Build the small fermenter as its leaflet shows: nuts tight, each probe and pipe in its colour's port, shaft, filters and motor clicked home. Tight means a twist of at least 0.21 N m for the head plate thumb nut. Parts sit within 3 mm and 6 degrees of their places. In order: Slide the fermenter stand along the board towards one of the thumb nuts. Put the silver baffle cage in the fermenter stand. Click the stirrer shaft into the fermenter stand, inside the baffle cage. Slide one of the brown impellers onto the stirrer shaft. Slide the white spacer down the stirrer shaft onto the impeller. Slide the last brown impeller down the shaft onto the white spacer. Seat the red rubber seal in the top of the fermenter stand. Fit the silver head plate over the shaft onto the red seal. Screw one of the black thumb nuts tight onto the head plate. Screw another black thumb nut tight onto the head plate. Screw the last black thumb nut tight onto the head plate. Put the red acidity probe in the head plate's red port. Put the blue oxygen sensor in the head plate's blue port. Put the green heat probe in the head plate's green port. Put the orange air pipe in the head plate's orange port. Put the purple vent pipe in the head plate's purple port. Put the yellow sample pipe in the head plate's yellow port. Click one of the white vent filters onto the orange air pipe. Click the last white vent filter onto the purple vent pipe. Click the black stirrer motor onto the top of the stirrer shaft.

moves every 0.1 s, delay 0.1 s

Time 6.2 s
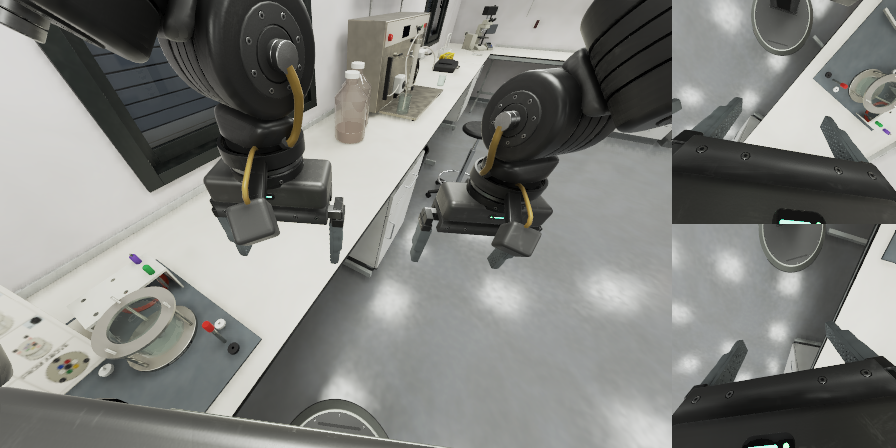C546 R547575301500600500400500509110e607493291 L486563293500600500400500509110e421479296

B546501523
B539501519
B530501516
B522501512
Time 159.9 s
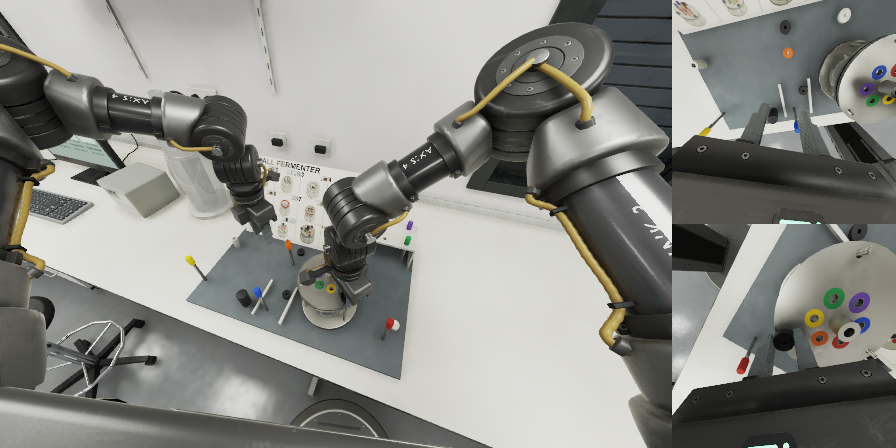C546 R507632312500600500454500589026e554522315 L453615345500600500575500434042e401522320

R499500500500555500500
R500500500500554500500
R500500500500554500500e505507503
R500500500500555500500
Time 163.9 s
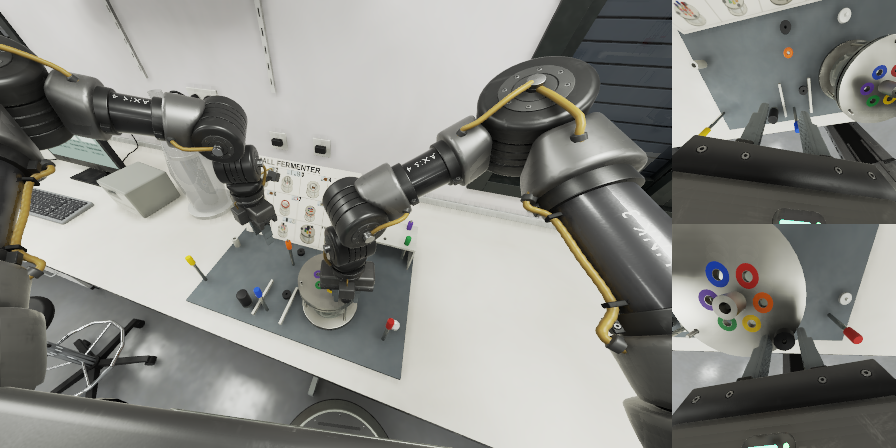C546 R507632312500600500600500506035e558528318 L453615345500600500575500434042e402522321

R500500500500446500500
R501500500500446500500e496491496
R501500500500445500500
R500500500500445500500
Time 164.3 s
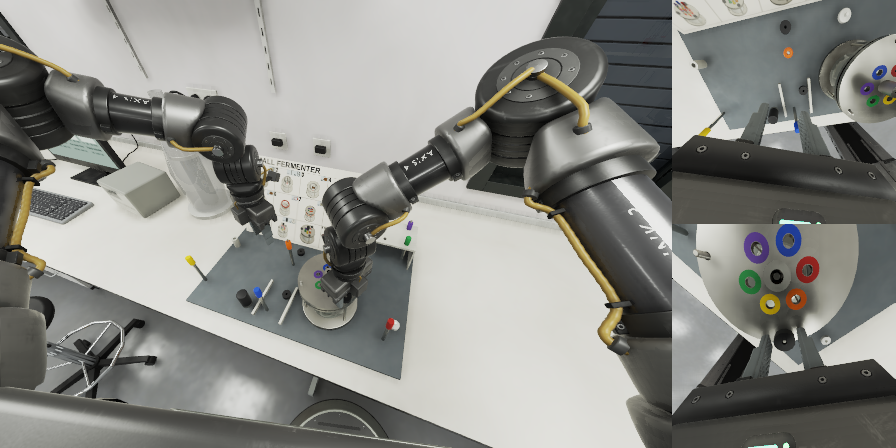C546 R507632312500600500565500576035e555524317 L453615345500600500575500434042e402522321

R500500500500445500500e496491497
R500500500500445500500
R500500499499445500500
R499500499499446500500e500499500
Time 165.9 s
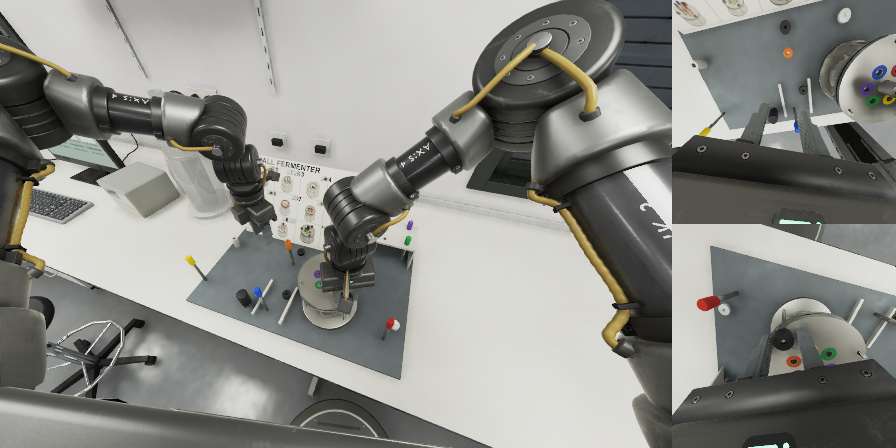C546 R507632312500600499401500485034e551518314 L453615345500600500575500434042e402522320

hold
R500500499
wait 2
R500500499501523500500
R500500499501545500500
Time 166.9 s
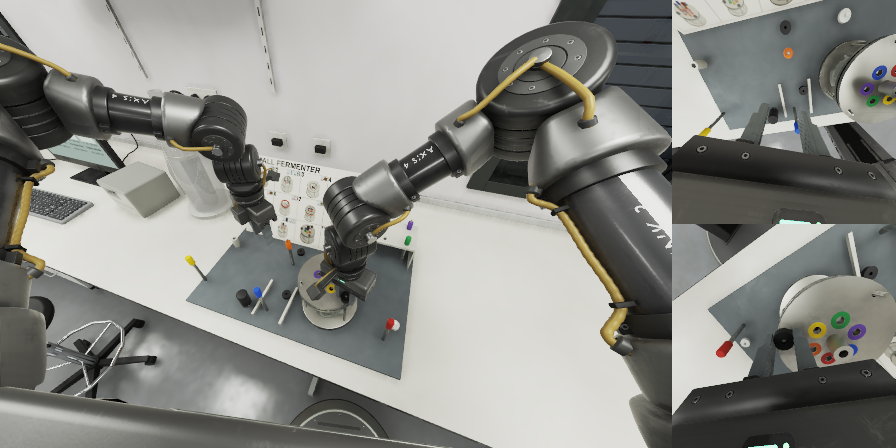C546 R507632312500600500422500563025e554522315 L453615345500600500575500434042e402522320

R499500499500555500500e506508504
R500500499500555501500
R500500499500555501500
R500500499500555500500e505507503
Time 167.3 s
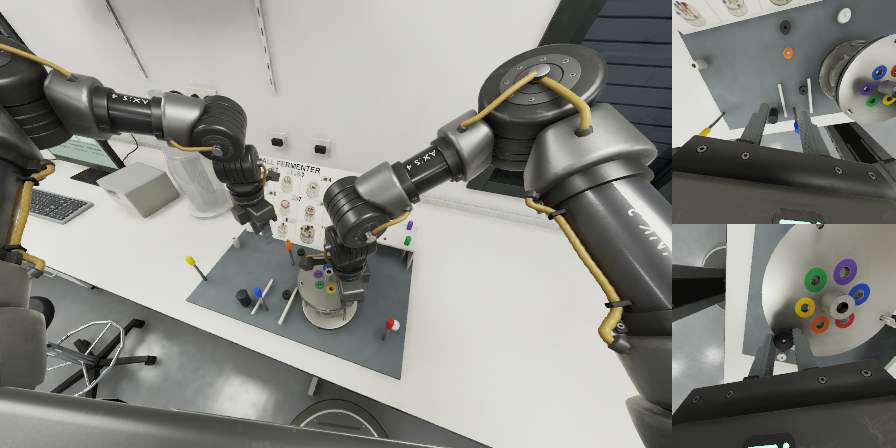C546 R507632312500600500492500600025e557526317 L453615345500600500575500434042e402522320

R499500499500555500500
R499500499500555500500
R499500499500555500500
R499500499500555500500e503507502
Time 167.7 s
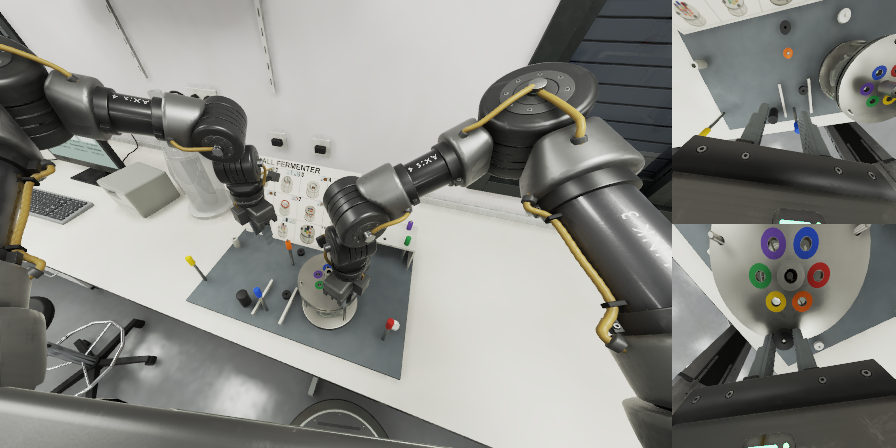C546 R507632312500600500567500574025e558530318 L453615345500600500575500434042e402522320

R499500499500555500500
R500500499500554500500
R500500499500555500500
R500500499500556500500e503507502
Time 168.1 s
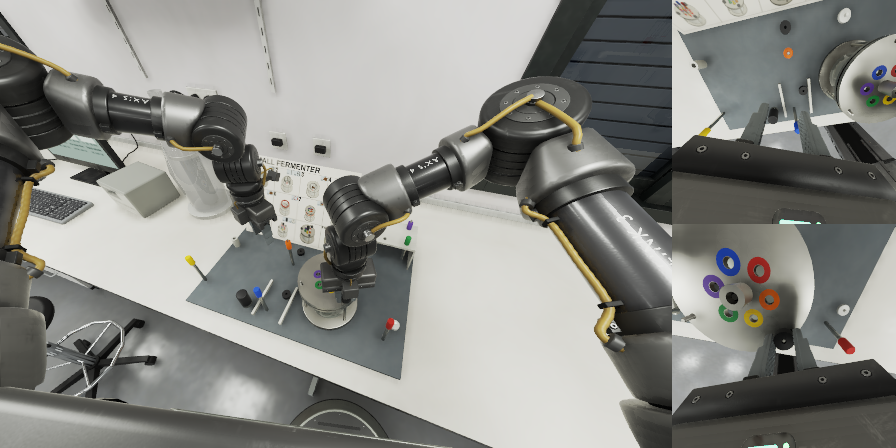C546 R507632312500600500599500513025e560533319 L453615345500600500575500434042e402522320

R500500499500555500500
R500500499500554500500
R500500499500554500500
R500500499500555500500e502503501
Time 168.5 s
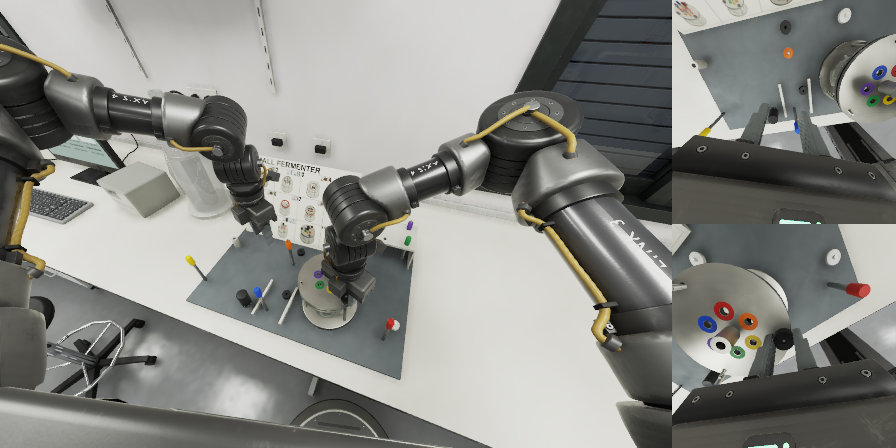C546 R507632312500600500571500429025e561537320 L453615345500600500575500434042e402522320

R500500499500555500500e499494499
R500500499500555500500
R500500499500555500500e502503501
R500500499500555500500e499501500
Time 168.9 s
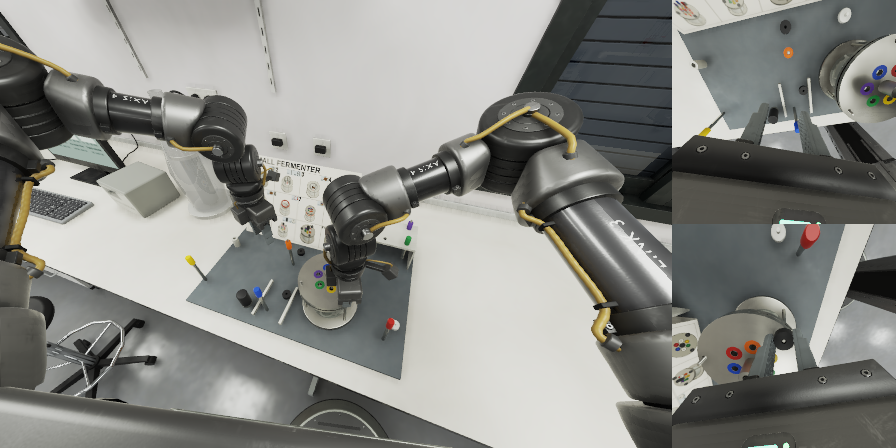C546 R507632312500600500497500400025e562537320 L453615345500600500575500434042e402522320

R500500499500555500500e498495499
R500500499500551500514
R500500499500533500511
hold
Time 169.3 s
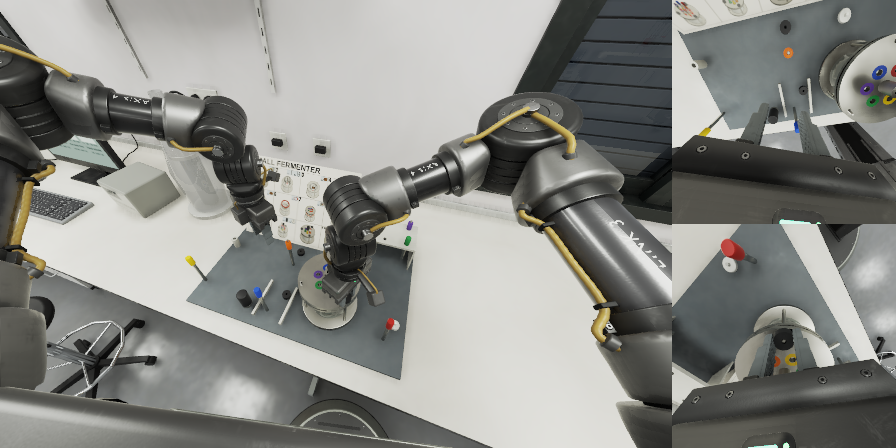C546 R507632312500600500429500429025e562537320 L453615345500600500575500434042e402522320

hold
R500499499500496500500
R500500500500477500500e496493498
R500500500500457500500
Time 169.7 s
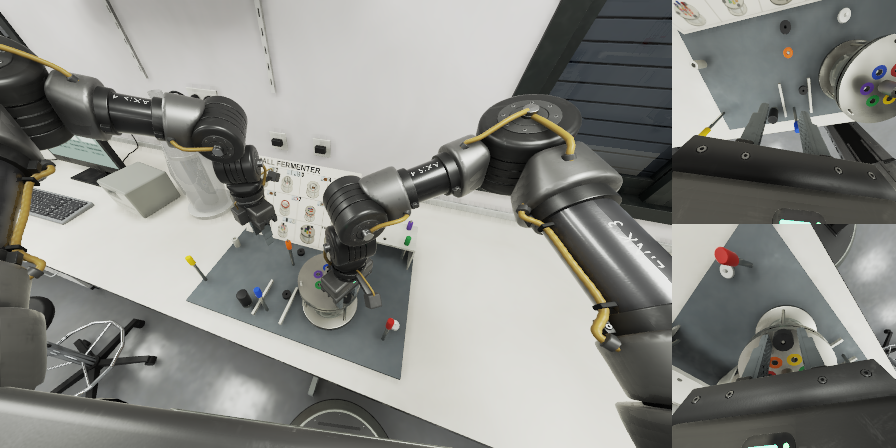C546 R507632311500600500431500428036e562538321 L453615345500600500575500434042e402522321

R500499500500448500500
R500499500500445500500
R501500500500445500500
R501500500500446500500e495490497
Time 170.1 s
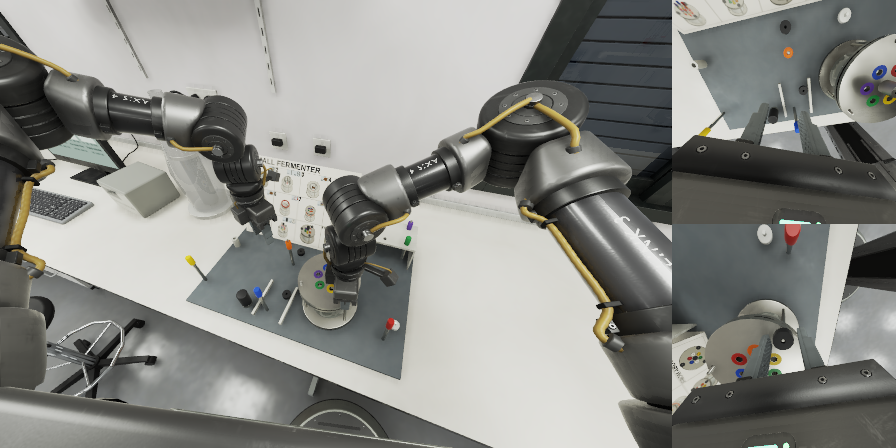C546 R507632312500600500500500400036e560534320 L453615345500600500575500434042e402522321

R500500500500445500500
R499499500500445500500
R499499500500445500500e495490497
R500500500500446500500
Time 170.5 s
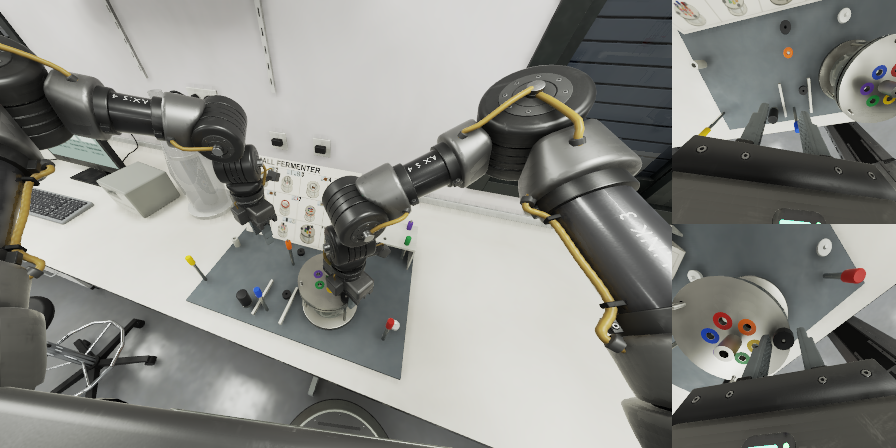C546 R507632312500600500565500424036e559530319 L453615345500600500575500434042e402522321

R501500500500445500500
R500500499500444501500
R500499499500445501500e495490496
R501500500500446500500
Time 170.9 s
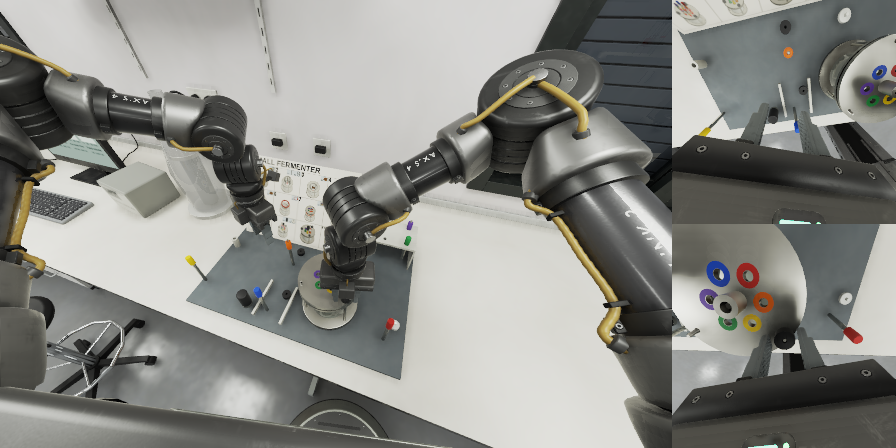C546 R507632312500600500600500506036e557527318 L453615345500600500575500434042e402522321

R500500500500446500500
R499499500500445500500
R500499500500445500500e493489495
R501500500500446500500
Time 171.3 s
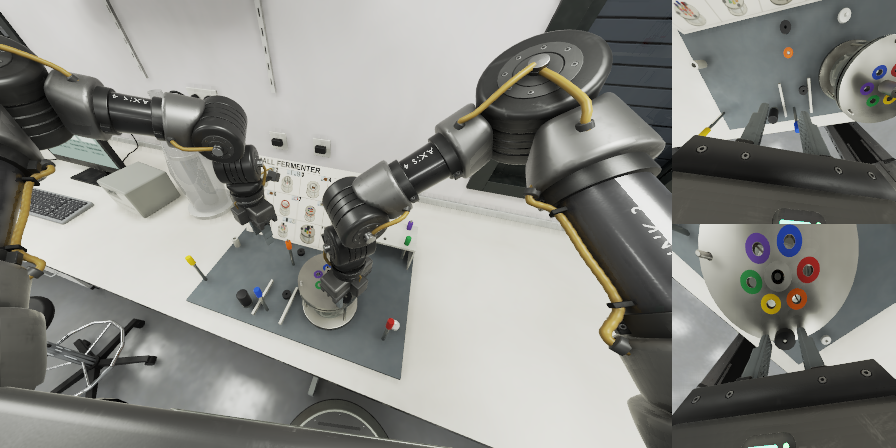C546 R507632312500600500565500576036e555523316 L453615345500600500575500434042e402522321

R501500500500444500500
R500500499500445500500
R500500500500446500500e501501501
R499500500500445500500
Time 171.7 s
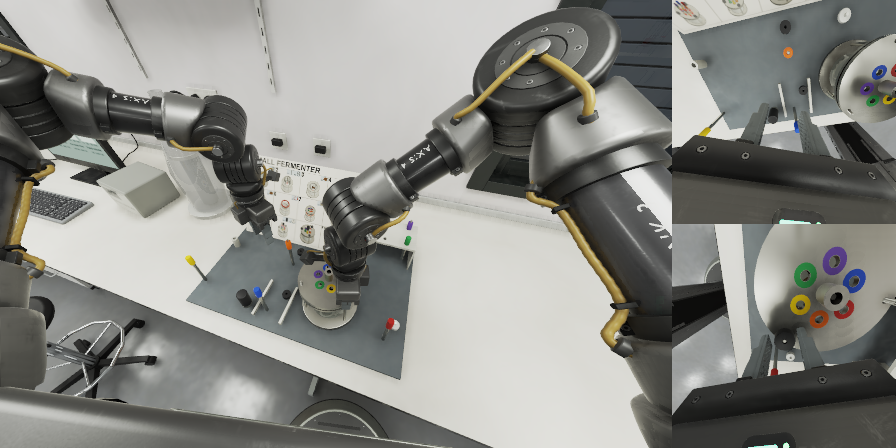C546 R507632312500600500490500599036e552520314 L453615345500600500575500434042e402522321

R500500500500445500500 L500500500
R501500500500445500500e503502501
R500500500499445500500
R500500500499446500500
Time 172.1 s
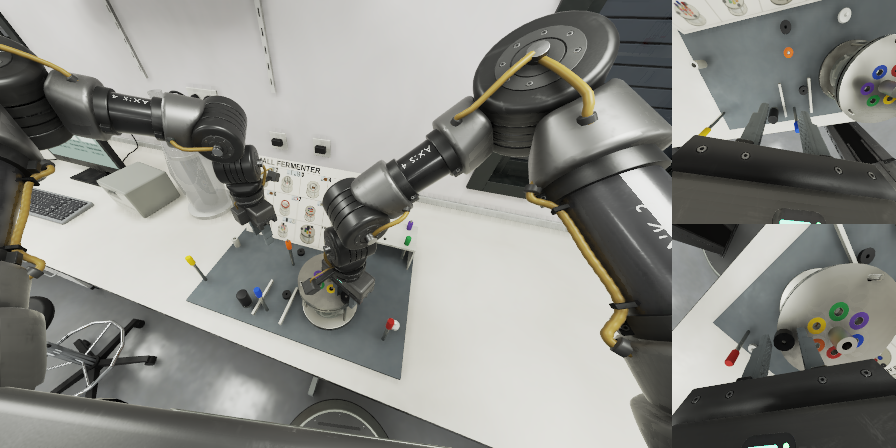C546 R507632311500600500421500561036e553520315 L453615345500600500575500434042e402522321

R501500500500445500500
R500500499500448500500
R500500499500468500500
R500500500500488500500
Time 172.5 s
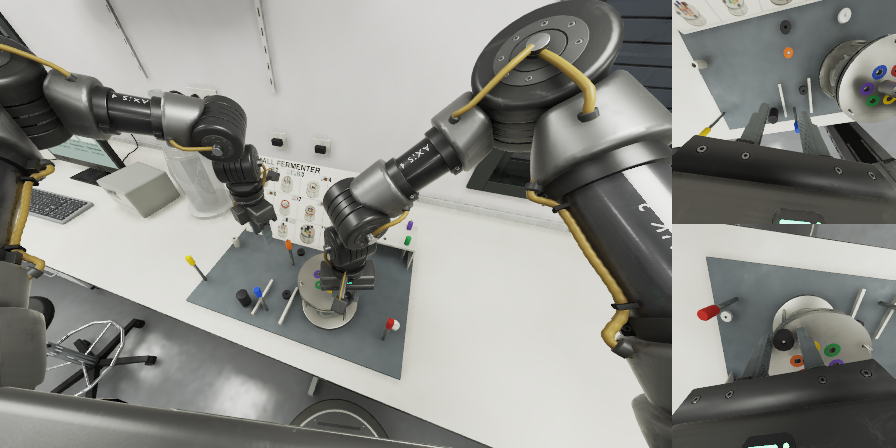C546 R507632311500600500401500490036e551518314 L453615345500600500575500434042e402522320

hold
R500500500500500500464
R500500500
hold
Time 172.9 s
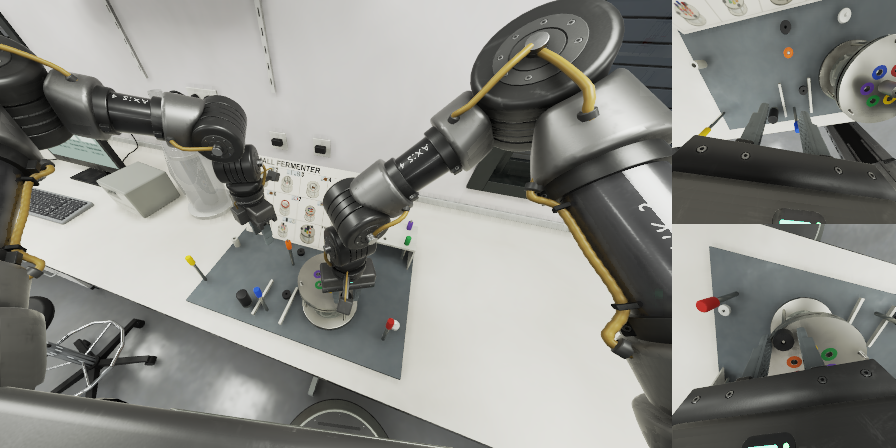C546 R507632312500600500401500486036e551518313 L453615345500600500575500434042e401522320

hold
hold
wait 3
R500500499500523500500
R500499499500545500500e505505503
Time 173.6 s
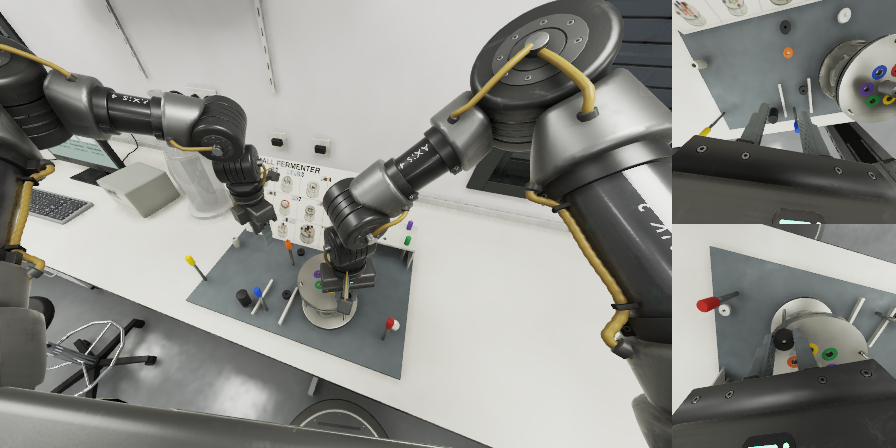C546 R507632312500600500401500490026e551518313 L453615345500600500575500434042e401522320

R500499499500553500500
R500499499500555500500
R500499499500555500500
R500499499500555500500e506506503
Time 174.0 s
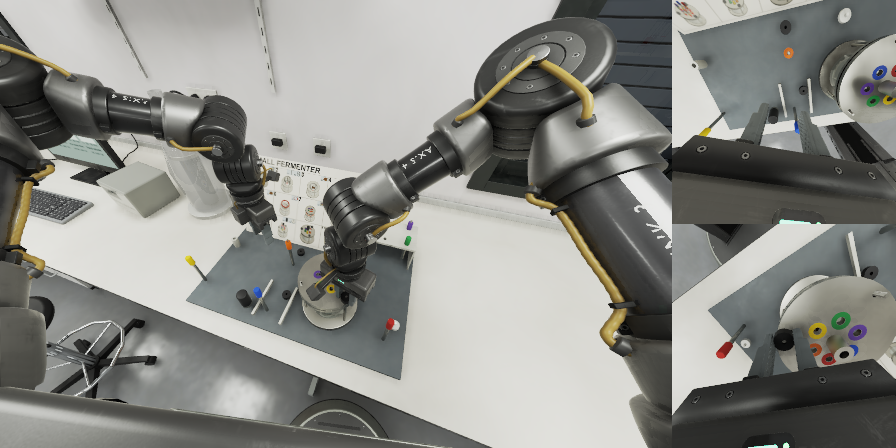C546 R507632311500600500416500555026e553521315 L453615345500600500575500434042e402522320

R500499499500554500500
R500499499500555500500
R500499499500554500500
R500499499500555500500e504507503
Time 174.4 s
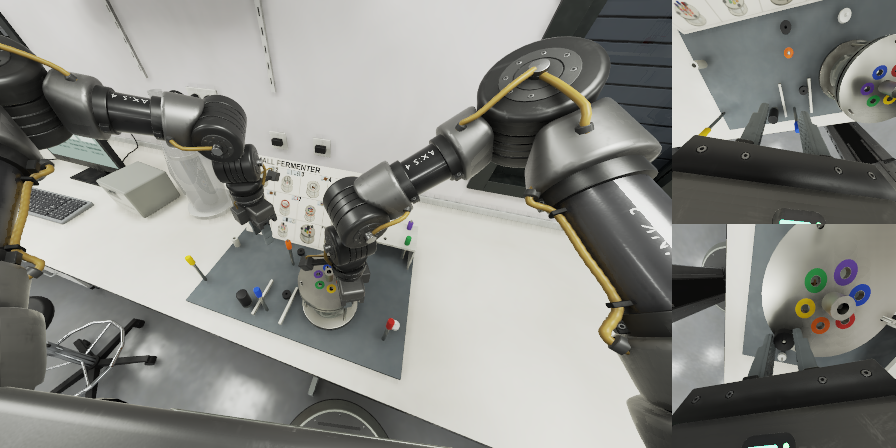C546 R507632312500600500492500600026e556525316 L453615345500600500575500434042e402522320

R500499499500555500500
R499499499500555500500
R499499499500554500500
R499499499500554500500e503506502
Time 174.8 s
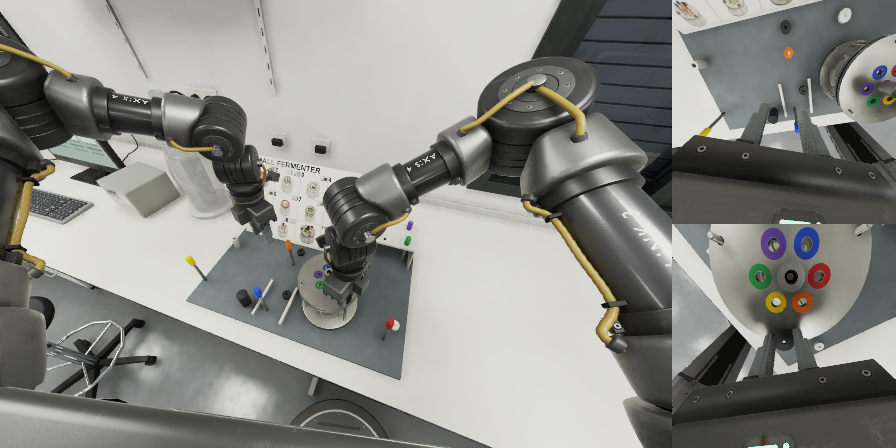C546 R507632312500600500559500581026e558529318 L453615345500600500575500434042e402522320

R499499499500555500500
R499499498500553500500
R499499498500543500500
R499499499500532500500
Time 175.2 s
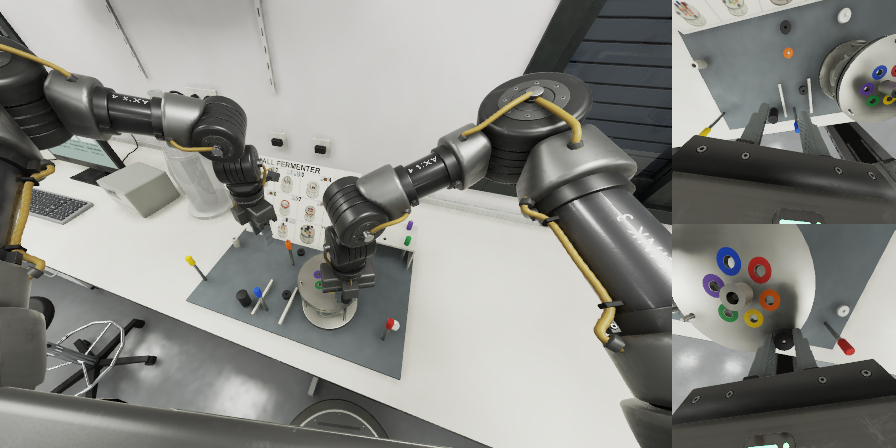C546 R507632312500600500600500506025e559532319 L453615345500600500575500434042e402522320

R499499499500527500500
R499499499500527500500e500501500
R499499499500526500500
R499499499500526500500
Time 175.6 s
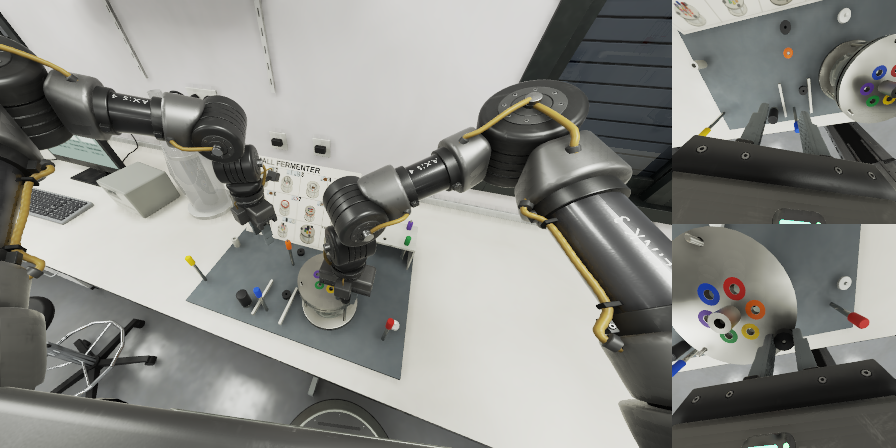C546 R507632312500600500594500467025e560534320 L452615345500600500575500434042e401522320

R499499499500526500500
R499499499500526500500
R499499499500527500500
R499499499500527500500
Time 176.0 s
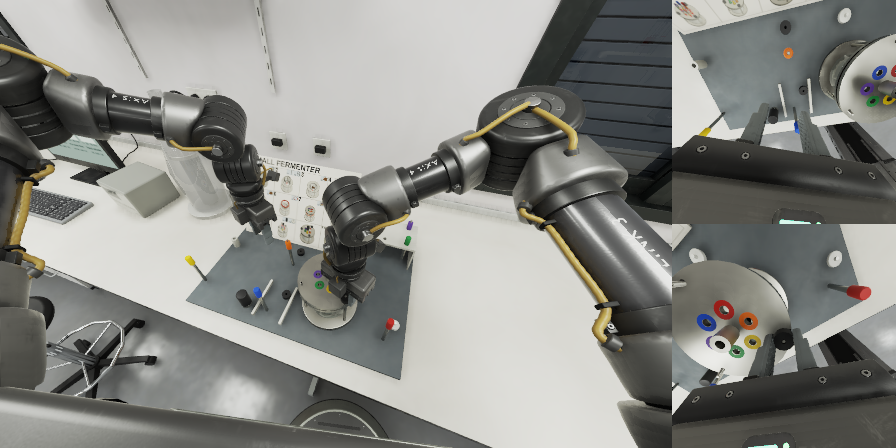C546 R507632312500600500576500435025e561535320 L452615345500600500575500434042e401522320

R500499499500528500500
R500499500500527500500
R500499500500527500500e500501500
R500499500500527500500
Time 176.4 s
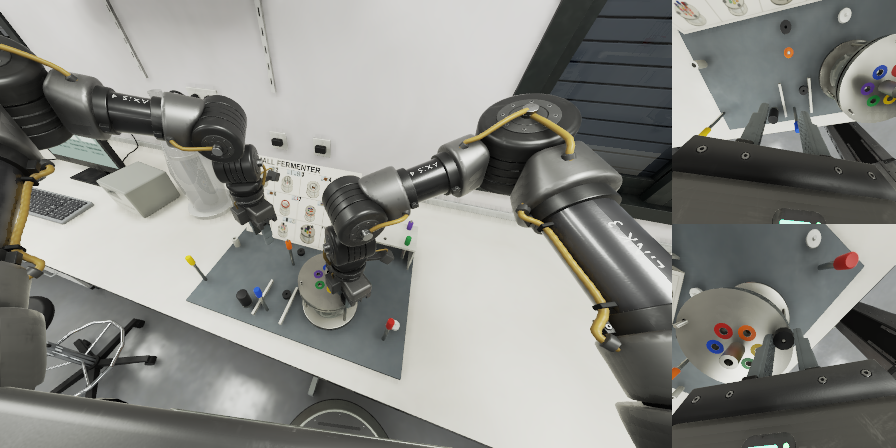C546 R507632312500600500547500412027e562538321 L453615345500600500575500434042e402522320

R501499500500527500500
R501499500500527500500 L501500500
R501499500500527500500e499494499
R500499499500526500500e497489498 L500499499
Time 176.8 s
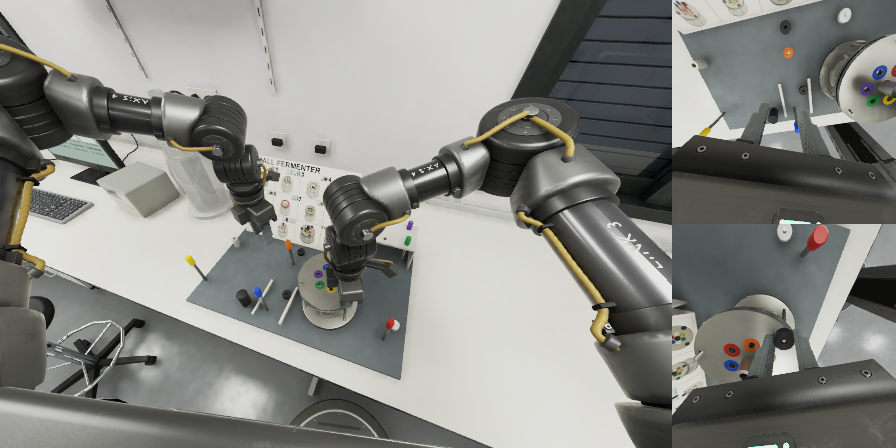C546 R507632312500600500509500400027e562539321 L453615345500600500575500434042e402522320

R500500499500526500500
R499500500500524500500 L499500500
R499500500500516500500
R499500500500507500500
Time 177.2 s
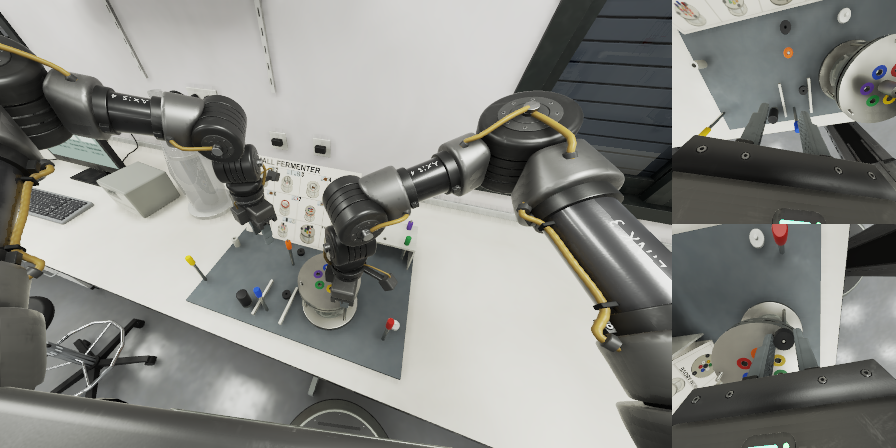C546 R507632312500600500475500403027e561537320 L453615345500600500575500434042e402522320

hold
hold
hold
R500500499500509500500
